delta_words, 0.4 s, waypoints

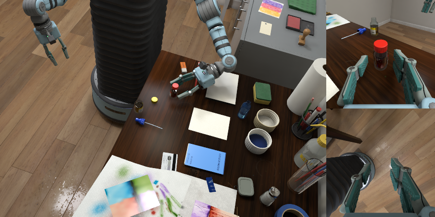R -337 912 930, 25 97 -8, -84 18 -51, 44. L 162 926 807, -85 39 -35, -38 0 92, 56. Camera 1712, 8 79 60, 99 -11 0

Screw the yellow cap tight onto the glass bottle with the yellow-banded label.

R right 0 L left 8 up 40 near 1 tipaway 5 cw 6 tipright 7 close 14
